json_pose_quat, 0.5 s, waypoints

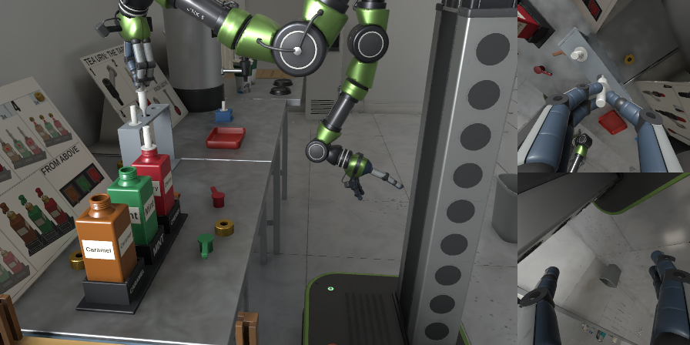R 17 -206 604, -65 -15 -75, 69 -52 -50, 126, tips 0 -75 146, 12 74 147, -12 74 147. L 626 123 1019, 0 0 -100, 73 -69 1, 2, tips 0 10 145, 12 -10 146, -12 -7 146. Base. Camera 239 1055 1217, 12 -91 -41, -99 -12 -2
{"right": {"position": [0.017, -0.206, 0.604], "rotation": [0.110, -0.802, -0.479, 0.339], "gripper": 0.126, "thumb": [0.000, -0.075, 0.146], "index": [0.012, 0.074, 0.147], "middle": [-0.012, 0.074, 0.147]}, "left": {"position": [0.626, 0.123, 1.019], "rotation": [0.002, 0.918, 0.396, 0.001], "gripper": 0.002, "thumb": [0.000, 0.010, 0.145], "index": [0.012, -0.010, 0.146], "middle": [-0.012, -0.007, 0.146]}, "base": [0.000, 0.000, 0.000]}

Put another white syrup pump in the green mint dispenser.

{"left": {"position": [0.616, 0.158, 1.162], "rotation": [0.010, 0.902, 0.430, 0.033], "gripper": 0.000, "thumb": [0.000, 0.003, 0.142], "index": [0.012, -0.004, 0.144], "middle": [-0.012, -0.001, 0.144]}}
